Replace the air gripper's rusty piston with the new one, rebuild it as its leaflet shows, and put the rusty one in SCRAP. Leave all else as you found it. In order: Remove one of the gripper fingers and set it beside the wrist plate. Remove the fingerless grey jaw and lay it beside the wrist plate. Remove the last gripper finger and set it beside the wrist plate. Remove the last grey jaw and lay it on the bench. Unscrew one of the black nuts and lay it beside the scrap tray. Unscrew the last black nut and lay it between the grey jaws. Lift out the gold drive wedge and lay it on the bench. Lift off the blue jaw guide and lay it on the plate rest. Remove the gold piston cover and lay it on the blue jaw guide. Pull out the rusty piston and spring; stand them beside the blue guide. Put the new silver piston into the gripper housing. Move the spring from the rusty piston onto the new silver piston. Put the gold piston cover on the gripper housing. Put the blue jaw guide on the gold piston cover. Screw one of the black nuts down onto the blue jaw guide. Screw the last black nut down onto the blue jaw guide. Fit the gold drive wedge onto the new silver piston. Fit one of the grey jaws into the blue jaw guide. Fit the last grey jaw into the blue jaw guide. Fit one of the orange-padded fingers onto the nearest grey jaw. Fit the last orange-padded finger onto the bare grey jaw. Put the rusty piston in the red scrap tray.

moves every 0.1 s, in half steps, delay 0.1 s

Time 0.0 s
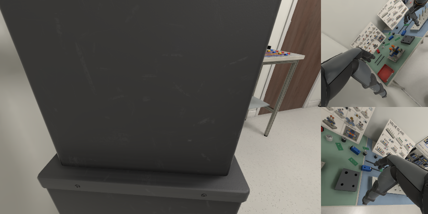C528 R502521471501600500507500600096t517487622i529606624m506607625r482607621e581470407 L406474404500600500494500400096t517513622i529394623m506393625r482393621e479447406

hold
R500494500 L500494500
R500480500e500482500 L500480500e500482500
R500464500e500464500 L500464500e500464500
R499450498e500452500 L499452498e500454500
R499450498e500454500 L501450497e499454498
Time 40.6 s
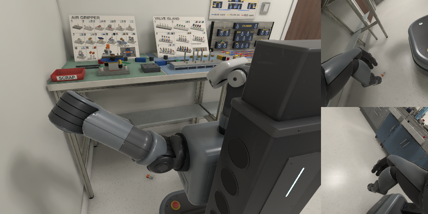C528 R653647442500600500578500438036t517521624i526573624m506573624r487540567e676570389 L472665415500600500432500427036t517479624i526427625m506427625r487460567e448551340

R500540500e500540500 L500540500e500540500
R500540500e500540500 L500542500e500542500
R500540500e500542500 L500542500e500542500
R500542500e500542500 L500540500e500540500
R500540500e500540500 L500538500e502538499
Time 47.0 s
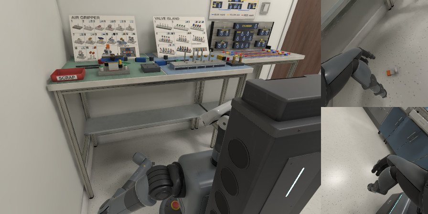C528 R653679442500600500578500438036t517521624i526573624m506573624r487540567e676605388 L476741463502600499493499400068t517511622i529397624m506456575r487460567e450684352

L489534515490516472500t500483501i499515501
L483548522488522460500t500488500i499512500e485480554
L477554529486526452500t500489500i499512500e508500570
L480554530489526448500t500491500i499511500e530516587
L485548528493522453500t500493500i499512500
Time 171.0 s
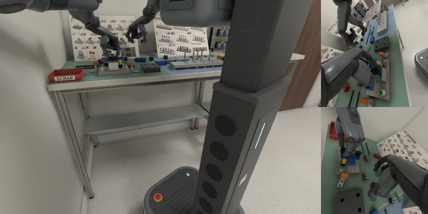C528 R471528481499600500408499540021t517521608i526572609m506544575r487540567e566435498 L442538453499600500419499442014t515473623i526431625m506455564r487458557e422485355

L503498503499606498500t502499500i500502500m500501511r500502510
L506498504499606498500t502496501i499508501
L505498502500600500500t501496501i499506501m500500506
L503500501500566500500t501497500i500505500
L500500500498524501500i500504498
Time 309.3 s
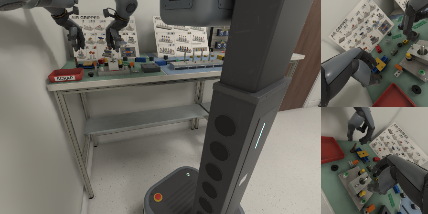C528 R448530465496600506430493572037t517520624i526573625m506574625r487540566e536447490 L398531462499600502514502401034t516479624i526428624m506428625r487460567e422485350

R584490562495458493500 L467528520505438502500
R585490560495460493500 L476522516503452503500
R572492548496466495500 L482514510503466501500
R555494538497472497500 L486510504503478501500
R535496527497480497500 L492506501501490502500
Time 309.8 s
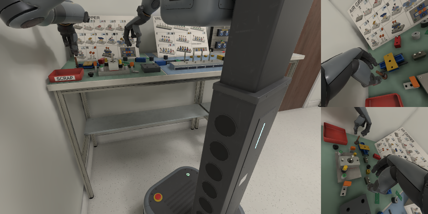C528 R469528479499600501411499545036t517520624i526573625m506573625r487540566e564441499 L392536466498600504552505415034t516479624i526428624m506428625r487460567e425492354

R522498517497488499500
R510498509
R503500503499498498500
hold
L499500498
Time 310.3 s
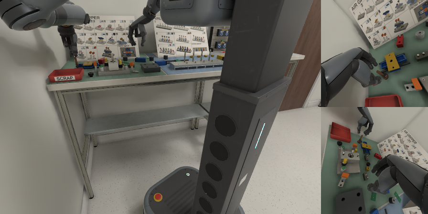C528 R471528481500600500408500539036t517520624i526573625m506573625r487540566e569441500 L392537466497600504553505415034t516479624i526428624m506428625r487460567e425492354

hold
hold
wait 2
L498510505
L498522510
L498540510
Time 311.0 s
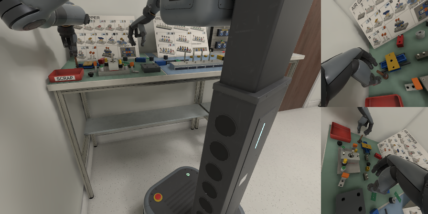C528 R471528481500600500408500539036t517520624i526573625m506573625r487540566e569441500 L392538467497600504553505415034t516479624i526428624m506428625r487460567e426493355

L498552505
L498548501
L502538499
L502526499
L500520500
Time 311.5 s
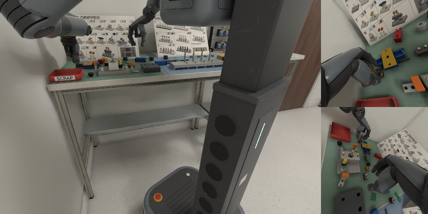C528 R471528481500600500408500539036t517520624i526573625m506573625r487540566e569441500 L391550468497600504553505415034t516479624i526428624m506428625r487460567e428497357

L500510500
hold
hold
Lt500497500i500502500m500503500
Lt500495500i500504500m500505500
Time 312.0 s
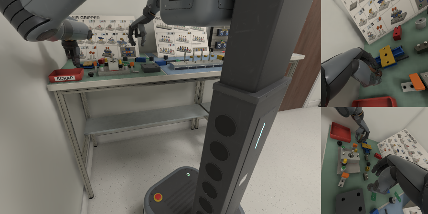C528 R471528481500600500408500539036t517520624i526573625m506573625r487540566e569441500 L391552468497600504553505415033t516478624i526428624m506429625r487460567e429498357

Lt500495500m500505500
Lt500495500i500504500m500505500
Lt500496500i500504500m500505500
Lt500496500i500504500m500505500
Lt500495500i500504500m500505500
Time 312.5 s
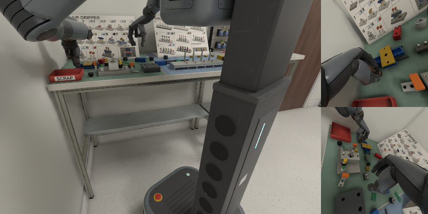C528 R471528481500600500408500539036t517520624i526573625m506573625r487540566e569441500 L391552468497600504553505415019t517471624i525435624m506437625r487460567e428498357

Lt500495500i500504500m500505500
Lt500495500i500504500m500505500
Lt500499500i500504500m500501500
Lt500498499i500500501m500501499
Lt501493498i500501499m500503498r500500499
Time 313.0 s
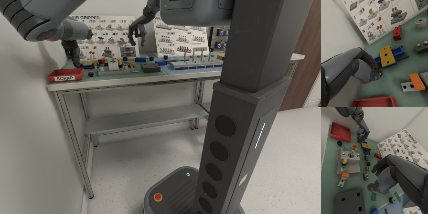C528 R471528481500600500408500539036t517520624i526573625m506573625r487540566e569441500 L391552468497600504553505415012t517468624i525439625m506440625r487460567e428498357

Lt501488497i500503499m500506498r500500497
Lt501488497i500505498m500506498
Lm500506498r500500497
L500498500i500506498m500507497r500500497
L500488500r500500497
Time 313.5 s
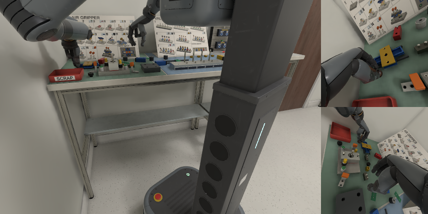C528 R471528481500600500408500539036t517520624i526573625m506573625r487540566e569441500 L391552468497600504553505415009t517465624i525438624m506441625r487460563e428498357

L500476500r500500497
L501468502
L503462501t500491497i500504499m500505498r500499497
L500460500
L500460500r500499498
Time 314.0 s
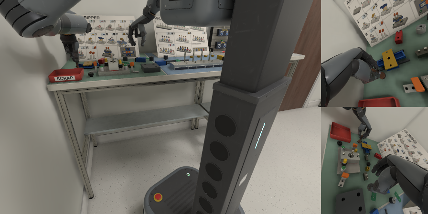C528 R471528481500600500408500539036t517520624i526573625m506573625r487540566e569441500 L391543468497600504553505415009t517466624i525438624m506441625r487459558e427495356

L500460500r500499498
L501460502
L504462498
L510464498
L529474497500504500500e493486488
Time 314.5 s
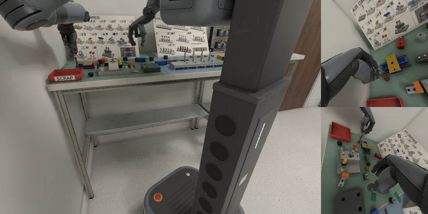C528 R471528481500600500408500539036t517520624i526573625m506573625r487540566e569441500 L392533468497600504553505415009t517466623i525438624m506441625r487458556e425492356

L553486493500508500500
L580492489499512498500
L600492487499516498500
L612490484500518500500t501490497i500505498m500506497r500499500
L617490484500518500500t501489496i500506498
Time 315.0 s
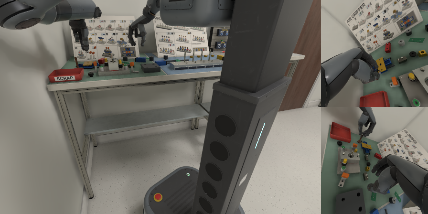C528 R471528481500600500408500539036t517520624i526573625m506573625r487540566e569441500 L411530465498600505544505410009t516466623i525438624m506441625r487458556e425491350

L609492485499516498500t501487496m500507497
L599494487499514498500
L580496489499512498500
L562496492500510500500
L543498495
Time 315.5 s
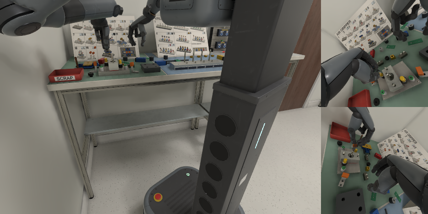C528 R471528481500600500408500539036t517520624i526573625m506573625r487540566e569441500 L438528460498600505531506405009t517465623i525439624m506441625r486457556e427495346

L527500497499504498500
L513500499
hold
hold
hold
hold
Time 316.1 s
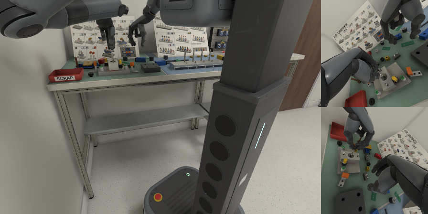C528 R471528481500600500408500539036t517520624i526573625m506573625r487540566e569441500 L442528460499600505529505405009t517465623i525439624m506441625r486457556e428495347

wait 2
L499510498
L500518496
L500520496
L500516500501500502500
L500510500
L500504500
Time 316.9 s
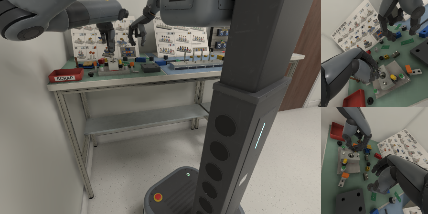C528 R471528481500600500408500539036t517520624i526573625m506573625r487540566e569441500 L442532460498600505529505405009t517465623i525439624m506441625r486457556e429497345

hold
hold
L500508500
L500518500
L500524500
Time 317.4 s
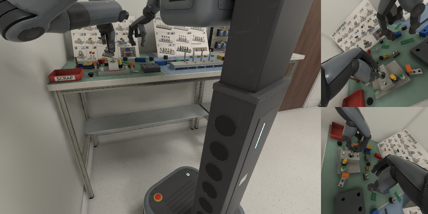C528 R471528481500600500408500539036t517520624i526573625m506573625r487540566e569441500 L441534460498600505529506405009t517465623i525439624m506441625r486457556e429498345

L500526500
L500528500
L502528499
L502524499
L500518500
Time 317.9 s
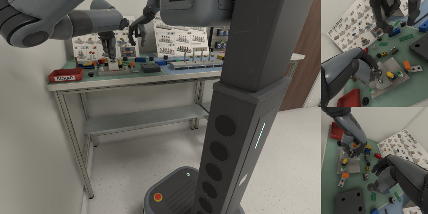C528 R471528481500600500408500539036t517520624i526573625m506573625r487540566e569441500 L442541460498600505529505405009t517465623i525439624m506441625r486457556e431500345

L500510500
Lt501490497m500506497
Lt501489497m500507497
Li499507498
hold
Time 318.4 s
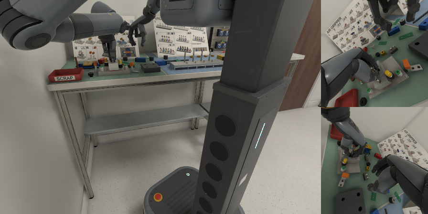C528 R471528481500600500408500539036t517520624i526573625m506573625r487540566e569441500 L442542460498600505529506405009t517465623i525438624m506441625r486457556e431501345

hold
Lt501494498i500503499m500504498
Lt500500499i500500499m500501500
Lt500501500i500499500m500499500
Lt500502500i500499500m500499500
Lt500503500i500498500m500498499
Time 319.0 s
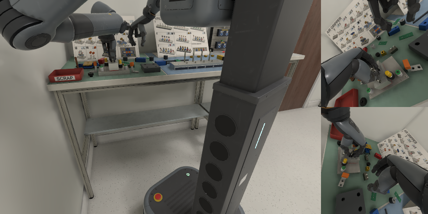C528 R471528481500600500408500539036t517520624i526573625m506573625r487540566e569441500 L441542460498600505529506405011t517465623i525436624m506439625r486457556e431501345

Lt500504500i500498500m500498499
Lt500513500i501491500m500490499r500501504
Lt500518501i501488500m500487500r500501505
L501502497t499520501i501492500m500486500r500501505
Lt499521502i500498500m500491500r500501505
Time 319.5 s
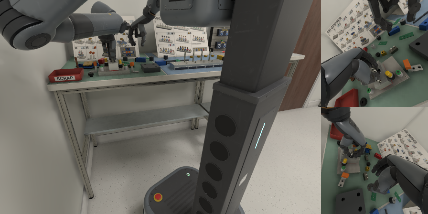C528 R471528481500600500408500539036t517520624i526573625m506573625r487540566e569441500 L441542460498600505529506405021t518467621i526428624m506431624r487458560e431501345

Lt499521502i500503500m500495500r500501505
Lt499522502m500498500r500501504
Lt498523501m500500501
Lt498508502
Lt499500501i500502500m500503500r500500498
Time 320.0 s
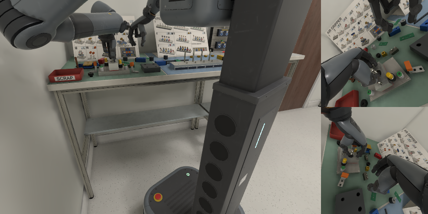C528 R471528481500600500408500539036t517520624i526573625m506573625r487540566e569441500 L441542461498600506529506405030t518472622i526428624m506423624r487460566e431501346

Lt500494499i500504499m500505498r500500497
Li500505499m500506498
L500498496t499503501i500502500m500503500r500500497e495492498
L499484498t499508502i500499501m500500501r500500497
R501500502 L500464500t498509503
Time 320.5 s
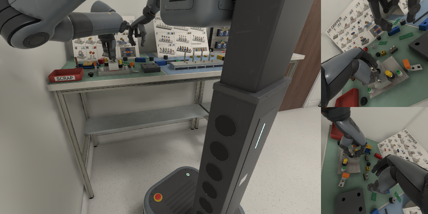C528 R471528481500600500408500539036t517520624i526573625m506573625r487540566e569441500 L441541460498600505530505405021t518467622i526431624m506428624r487460562e430499345

L501444502t498513502i500497500m500500501r500500505
L501436502t499513501i501494500m500497500
L499446503t500515500i501489500m500491500
L488466507t500515500i501485500m500486500
L472492516497500499500t500517500i502483500m500483500
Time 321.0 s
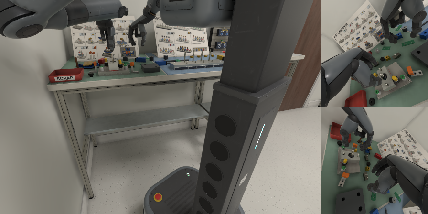C528 R472528481500600500408500539036t517520624i526573625m506573625r487540566e569441500 L441528461498600505529506405051t517487623i527420625m506419624r487460567e427495347

L450514525t500517500i502483500m500483500
L427530537497500499500t500517500i502484500m500484500
L409538546
L399542553497500499500
L399546553
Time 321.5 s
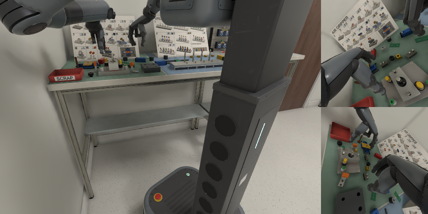C528 R472528481500600500408500539036t517520624i526573625m506573625r487540566e569441500 L421535471499600502529502404094t516509623i529398625m506398625r487460567e426494356

L406546550498500501500
L419544540498500501500
L437538530
L455532523
L472522516500500500500
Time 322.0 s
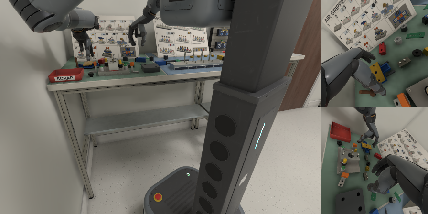C528 R471528481500600500408500539036t517520624i526573625m506573625r487540566e569441500 L402545481500600500529500404095t516509623i529398625m506398625r487460567e427494368

L484512509
hold
hold
hold
hold
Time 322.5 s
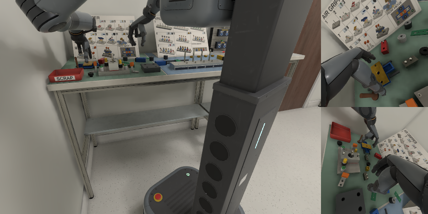C528 R472528481500600500408500539036t517520624i526573625m506573625r487540566e569441500 L399547483500600500529500404095t516509623i529398625m506398625r487460567e428494372

hold
hold
L500500500
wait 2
L500512500
L499524498500502500500e501502502
L501528497e503502501
L500520500
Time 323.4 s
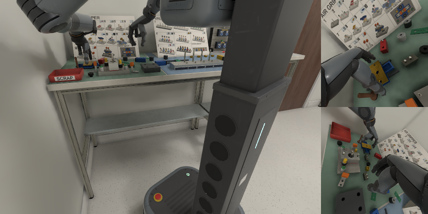C528 R472528481500600500408500539036t517520624i526573625m506573625r487540566e569441500 L399551483500600500528500404095t516509623i529398625m506398625r487460567e428495372

L502512499
L500506500
hold
Lt500495501i500503500m500503500
Lt500490501i499509500m500508500
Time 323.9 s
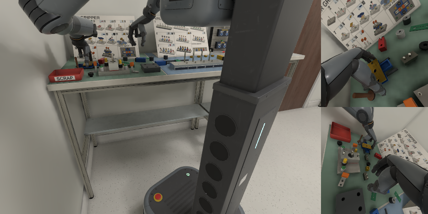C528 R472528481500600500408500539036t517520624i526573625m506573625r487540566e569441500 L399553483500600500528500404094t516509623i529398625m506398625r487460567e428495373

Lt500487500i499512500m500512500
Lt500499500i500500501m500501500
Lt500492501i500502501m500502500r500500498
Lt501481502i500507501m500506500r500500497
Lt501476501i499511501m500511500
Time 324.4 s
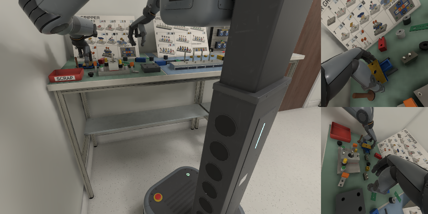C528 R472528481500600500408500539036t517520624i526573625m506573625r487540566e569441500 L399553483500600500528500404079t516500624i528405626m506404625r487459566e428495373

Li499510501r500500497
Lt501478500i499512501m500512500r500500497
hold
Lr500500497
L500498500
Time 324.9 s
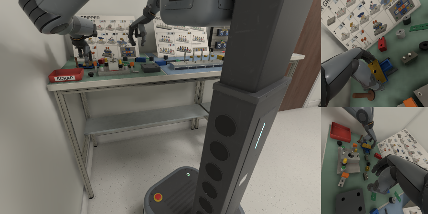C528 R472528481500600500408500539036t517520624i526573625m506573625r487540566e569441500 L399553483500600500528500404076t516498625i528406625m506405625r487459561e428495373

L502494499
L500490500r500499497
L500486500
L500482500
hold
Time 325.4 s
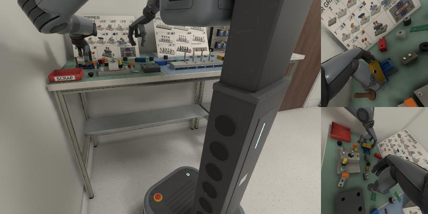C528 R471528481500600500408500539036t517520624i526573625m506573625r487540566e569441500 L399551483500600500528500404076t516498625i528406625m506405625r487458557e428495372

L500492500r500499499
hold
hold
hold
L509492496
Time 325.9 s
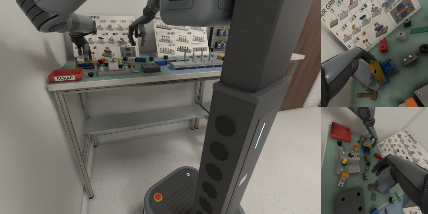C528 R471528481500600500408500539036t517520624i526573625m506573625r487540566e569441500 L399550483500600500528500404076t516498625i528406625m506405625r486458556e428494372

L520482490
L534468482
L548456476
L571450466500498500500
L586452458
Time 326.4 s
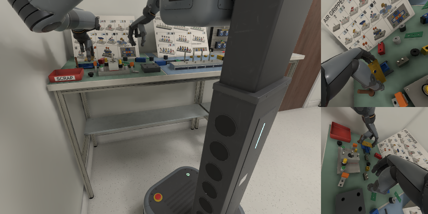C528 R471528481500600500408500539036t517520624i526573625m506573625r487540566e569441500 L407543478500600500529500404076t516498625i528406625m506405625r486458556e426494363

L595456452500498500500
L595462452
L590472456e502500462
L579484461497498499500e501500471
L567496468
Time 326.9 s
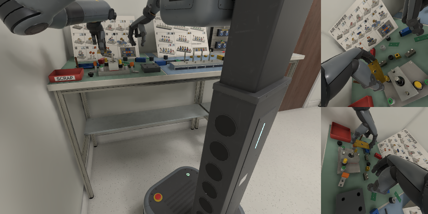C528 R472528481500600500408500539036t517520624i526573625m506573625r487540566e569441500 L431533466499600501530501405076t516498625i528406625m506405625r486458556e427494351

L550500475
L534502484
L520504490
L509504496
hold
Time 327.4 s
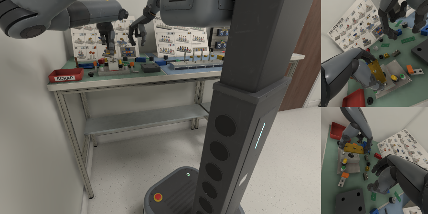C528 R472528481500600500408500539036t517520624i526573625m506573625r487540566e569441500 L441534461500600500531500405076t516498625i528406625m506405625r486458556e428496349

hold
hold
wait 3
L502504499500498500500
L504508498
L503512497
